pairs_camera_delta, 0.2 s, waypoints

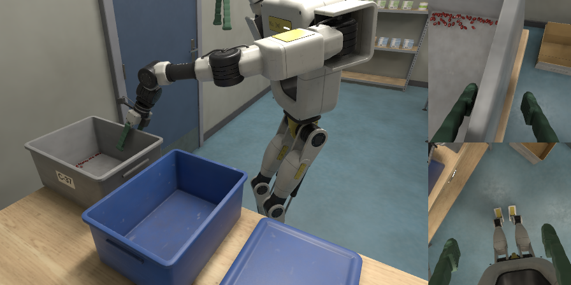R 30 -449 1073, -1 87 50, -24 -48 84, 124. L -357 7 1163, -45 80 40, 41 -21 89, 68. Camera 680, 1 -87 -49

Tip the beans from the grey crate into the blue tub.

R: position x=+0 y=+0 z=+0 | L: position x=+0 y=+0 z=+0 grip=-36
